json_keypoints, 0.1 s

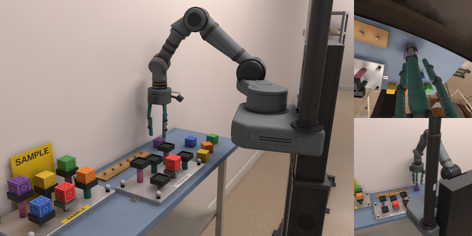R 500 -137 67, 1 0 -100, 75 -66 0, 60. Base. Camera 46 1133 543, 27 -92 -29, -96 -28 0
{"arm": {"points": [499.2, -137.7, 186.7, 469.9, -110.8, 66.5, 530.3, -163.7, 66.8]}, "base": [0.0, 0.0, 0.000]}

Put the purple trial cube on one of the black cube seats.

{"arm": {"points": [498.5, -137.3, 170.6, 469.1, -110.4, 50.5, 529.4, -163.3, 50.7]}, "base": [0.0, 0.1, 0.000]}
